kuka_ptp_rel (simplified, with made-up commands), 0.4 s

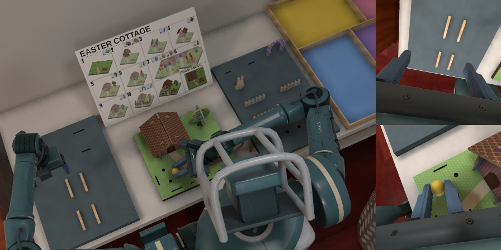R joints 73 31 -96 121 -127 45 23, 365 63 85, 19 65 -73, 96 -26 1, 22. L joints 126 68 -124 93 -77 89 21, 451 419 216, 0 0 -100, 1 -100 0, 90. Torso joints 378. Base. Camera -272 242 1614, 45 -16 -88, -41 -91 -4

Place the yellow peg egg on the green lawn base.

R: PTP_REL {A1 -13.72, A2 0.81, A3 2.54, A4 -3.30, A5 -21.04, A6 -10.29, A7 7.33}
R: GRIP(0.0)
L: PTP_REL {A1 0.16, A2 -0.07, A3 0.07, A4 -0.12, A5 0.11, A6 0.24, A7 -0.05}
SET_torso({t1 -1.9})
